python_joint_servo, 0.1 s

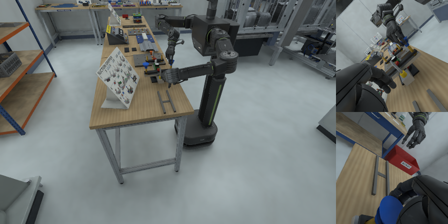R joints 90 31 -98 135 53 -57 51, 344 47 1057, 5 5 -100, 44 90 6, 30, tips 12 17 104, 20 60 105, 4 60 105, -9 36 47, -18 35 43. L joints 82 77 -91 82 147 -81 -94, 445 355 1070, 0 -34 -94, -1 94 -34, 52, tips 13 -7 105, 20 -71 106, 6 -72 105, -9 -34 55, -18 -33 50. Torso joints 802. Base. Camera 655 1177 1595, -19 -71 -67, -97 23 2
right.servo_j([1.569, 0.536, -1.702, 2.361, 0.922, -0.988, 0.898])
right.gripper.move(0.030)
right.move_thumb(0.012, 0.017, 0.104)
right.move_index(0.020, 0.060, 0.105)
right.move_middle(0.004, 0.060, 0.105)
right.move_ring(-0.009, 0.036, 0.047)
right.move_little(-0.018, 0.035, 0.043)
left.servo_j([1.436, 1.345, -1.588, 1.437, 2.566, -1.411, -1.642])
left.gripper.move(0.052)
left.move_thumb(0.013, -0.007, 0.105)
left.move_index(0.020, -0.071, 0.106)
left.move_middle(0.006, -0.072, 0.105)
left.move_ring(-0.009, -0.034, 0.055)
left.move_little(-0.018, -0.033, 0.050)
torso.move(0.802)
base.move(0.000, 0.000, 0.000)

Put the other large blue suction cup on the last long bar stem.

right.servo_j([1.568, 0.539, -1.703, 2.361, 0.922, -0.986, 0.896])
right.gripper.move(0.035)
right.move_thumb(0.012, 0.014, 0.104)
right.move_index(0.021, 0.063, 0.105)
right.move_middle(0.004, 0.063, 0.105)
right.move_ring(-0.009, 0.035, 0.047)
left.servo_j([1.437, 1.345, -1.588, 1.439, 2.566, -1.410, -1.641])
left.move_index(0.020, -0.072, 0.106)
left.move_ring(-0.009, -0.034, 0.056)
left.move_little(-0.017, -0.033, 0.050)
